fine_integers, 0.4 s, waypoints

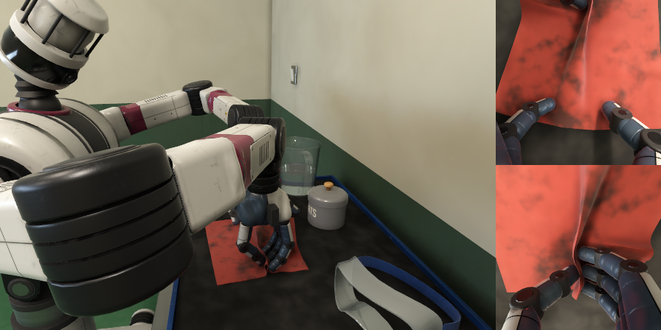R 526 -160 977, 3 0 -100, 98 18 3, 0, tips 0 -7 143, 23 8 146, 0 11 146, -23 8 145. L 522 -6 978, 0 -39 -92, -100 -2 1, 54, tips 0 37 145, 23 -103 129, 0 -35 146, -23 -100 131. Camera 441 -644 1341, 11 93 -34, 99 -12 -1
52608,-16039,97716,19995,23996,300,0,0,-665,14325,2303,840,14560,0,1050,14593,-2303,775,14531,52219,-636,97798,20211,-19797,4046,5438,0,3700,14514,2303,-10282,12903,0,-3507,14628,-2303,-10033,13123

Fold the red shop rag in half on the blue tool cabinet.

52664,-16078,97450,20005,24006,265,0,0,-552,14291,2303,851,14570,0,794,14520,-2303,780,14539,52216,-637,97029,20171,-19727,4003,5540,0,3722,14481,2303,-10222,12987,0,-3593,14648,-2303,-10344,12819
